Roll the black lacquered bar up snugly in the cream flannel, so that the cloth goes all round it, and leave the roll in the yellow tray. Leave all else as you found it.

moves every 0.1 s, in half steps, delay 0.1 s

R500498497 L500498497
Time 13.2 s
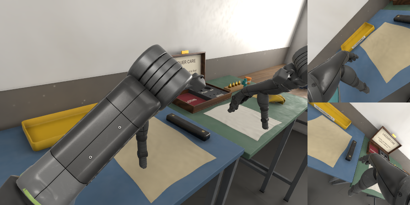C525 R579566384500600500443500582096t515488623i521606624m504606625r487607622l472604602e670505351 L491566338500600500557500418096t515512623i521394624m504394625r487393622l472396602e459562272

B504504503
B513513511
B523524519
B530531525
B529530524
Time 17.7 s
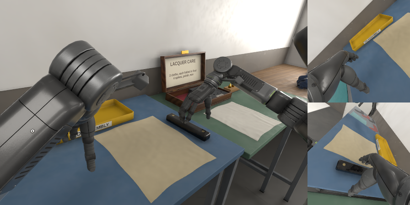C525 R548589419500600493416496445096t515488623i521606624m504606625r487607622l472604602e621562389 L466566333500600500563500423096t515512623i521394624m504394625r487393622l472396602e438562264

R463476489511470502500e455474509
R473480492508476501500e463478506
R482486495506484501500e473484504
R489490495504492502500
hold
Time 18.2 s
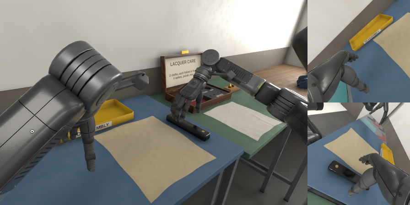C525 R541585418500600500428500431096t515488623i521606624m504606625r487607622l472604602e613557391 L465566333500600500563500422096t515512623i521394624m504394625r487393622l472396602e438562264

hold
R499498498500500500500
R499498498
hold
L492506516500502500500i500501500r500504500l500503502e498492494
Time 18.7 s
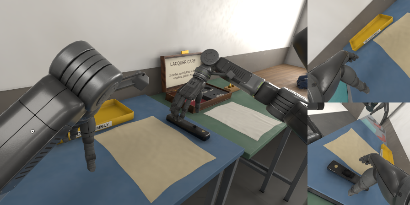C525 R541585418500600500428500430096t515488623i521606624m504606625r487607622l472604602e613557391 L465566333500600500563500422096t515512623i521394624m504394625r487393622l472396602e438562264

L475520547500506500500t500491502i500505501m500503500e496478491
L460530575501508502500t500498501i500501501m500502500r500502500l500501501e498478497
L455534585503510500500t500496501i500505501m500505500r500505500l500503502e504496517
L457536589503510500500t500495500i500506500m500509500r500505500l500504502e511510529
L456540587503510500500t500495500m500505500
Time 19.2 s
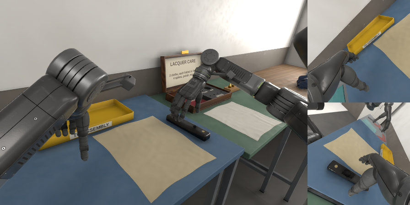C525 R541585418500600500428500430096t515488623i521606624m504606625r487607622l472604602e613557391 L457573350500600500558500418091t515506625i521401625m504399625r488400622l472400605e439560266

L455540585503510500500t500491500i500509500m500508500r500508500l501507503
L454540584503510500500t500496500i500505500r500505500l501507503
L464530567504508502500t500496500i500506500m500505500r500505500l500503501
L481516535t500496500m500505500r500504500l500502501
Lt500491500i500505500m500502500
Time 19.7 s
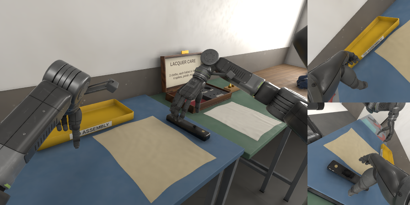C525 R541585418500600500428500430096t515488623i521606624m504606625r487607622l472604602e613557391 L448581368499600501552501414074t515498625i521410625m504408625r488408622l473408608e443563275

Lt500499500i500501500m500502500r500502500
L499498496t500501500i500499500m500501500r500501500
Lt500503500i500498500
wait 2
L499496496
hold
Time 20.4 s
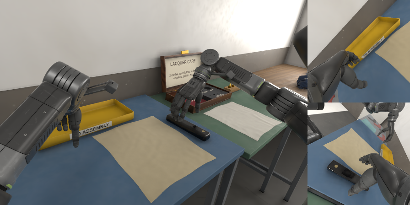C525 R541585418500600500428500430096t515488623i521606624m504606625r487607622l472604602e613557391 L448581368499600502552502415071t515496625i521411625m504410625r488410622l472408608e443563275

hold
hold
R503532498502500499500t500502501i500498501m500497500r500497500l500498501
R506564498t500508501i500492501m500492500r500492500l500494503
R506574498t500511501i500489501m500488500r500488500l500492504
R503554498500502500500t500512500i500487500m500488500r500488500
